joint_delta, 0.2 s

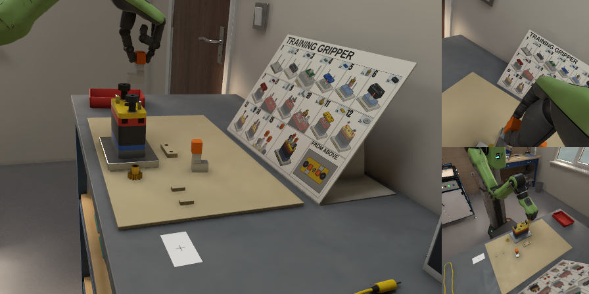R joints 33 2 98 -94 13, 621 -168 211, 2 11 -99, 98 -21 0, 8, tips 15 29 124, 16 58 126, 7 45 63, -10 43 56. Torso joints 817. Base. Camera 248 -919 340, 59 73 -36, 80 -60 9

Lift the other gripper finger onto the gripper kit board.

R545482372584475492t501514496i502486495r500499500 B500500500
